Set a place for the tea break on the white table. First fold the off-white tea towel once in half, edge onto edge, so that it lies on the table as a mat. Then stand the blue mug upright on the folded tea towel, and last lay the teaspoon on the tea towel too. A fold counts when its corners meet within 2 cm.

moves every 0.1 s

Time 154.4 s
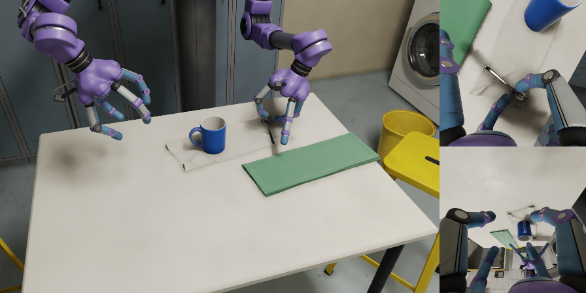C539 R444645465549587507550465579104t500438678i562500679m500562679r438500679 L545679512459591492410458489026t500523663i645500659m500477663r354500657

L518473505t500520512m500476515
L529472506500500501500t500519514
L538474506500500502500
L544475507500500503500
L545476507500500503500t500502502
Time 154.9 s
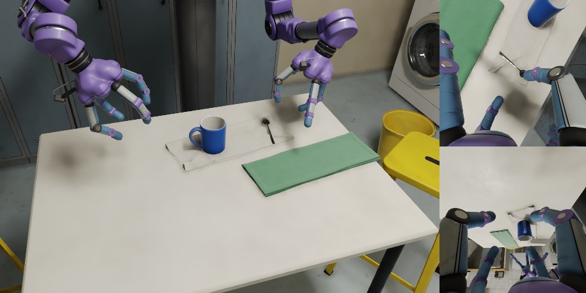C539 R444645465549587507550465579104t500438678i562500679m500562679r438500679 L562665515457590491411456489069t500545678i645500659m500455678r354500657

L545476507500500503500t500501500
L545476508500500503500
L544477508499500502500
L541479507499500502500t500499500
L532483505
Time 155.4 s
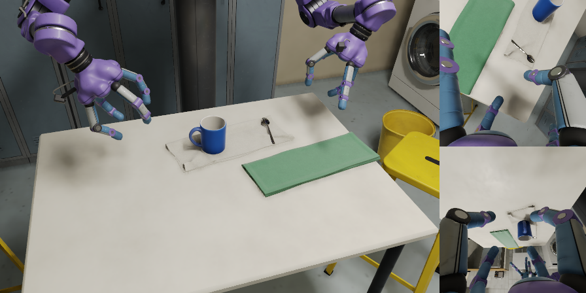C539 R444645465550587507550465579104t500438678i562500679m500562679r438500679 L585653519453588490413453490070t500545678i645500659m500455678r354500657

L523488503
L512494502500500501500
hold
L500500500
hold
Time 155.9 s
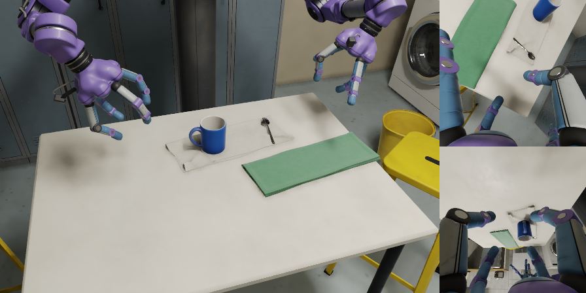C539 R444645465549587507550465579104t500438678i562500679m500562679r438500679 L589650519452587490413452490069t500544678i645500659m500455678r354500657

hold
hold
hold
hold
hold
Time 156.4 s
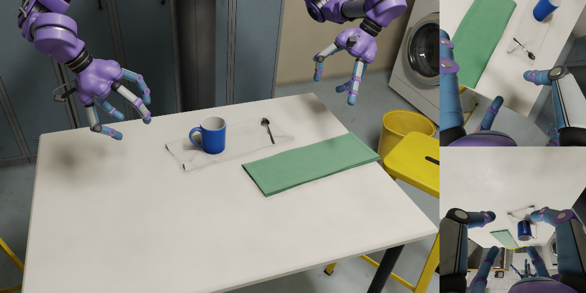C539 R444645465549587507550465579104t500438678i562500679m500562679r438500679 L589650519452587490413452490069t500544678i645500659m500455678r354500657

done
